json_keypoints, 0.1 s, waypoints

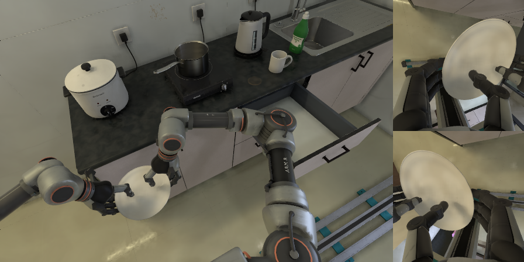R 455 -81 923, 0 38 -93, 0 -93 -38, 41, tips 0 -30 145, 23 29 147, 0 28 147, -23 28 147. L 455 60 922, 0 -38 -93, 0 -93 38, 40, tips 0 30 145, 23 -28 146, 0 -28 146, -23 -28 147. Base. Camera 93 -117 1605, 58 -20 -79, -44 -89 -9
{"right": {"points": [455.0, -125.7, 1033.9, 455.1, -52.7, 934.1, 455.0, -108.8, 911.4], "thumb": [0.0, -29.8, 144.6], "index": [23.0, 28.5, 146.6], "middle": [0.0, 28.4, 147.0], "ring": [-23.0, 28.3, 146.7]}, "left": {"points": [455.0, 104.7, 1033.4, 455.0, 31.5, 933.6, 454.9, 87.5, 910.9], "thumb": [0.0, 29.6, 144.8], "index": [23.0, -28.2, 146.5], "middle": [0.0, -28.5, 145.9], "ring": [-23.0, -28.5, 146.6]}, "base": [0.0, 0.0, 0.000]}

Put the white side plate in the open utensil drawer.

{"right": {"points": [455.3, -125.1, 1034.8, 455.7, -54.0, 934.0, 455.8, -106.6, 912.9], "thumb": [0.0, -30.7, 144.8], "index": [23.0, 28.2, 146.5], "middle": [0.0, 25.0, 145.8], "ring": [-23.0, 28.1, 146.5]}, "left": {"points": [453.9, 105.1, 1033.9, 454.7, 33.4, 933.5, 454.9, 86.8, 911.9], "thumb": [0.0, 30.1, 144.9], "index": [23.0, -28.3, 146.2], "middle": [0.0, -25.3, 144.9], "ring": [-23.0, -28.1, 146.5]}, "base": [0.0, -2.1, 0.000]}
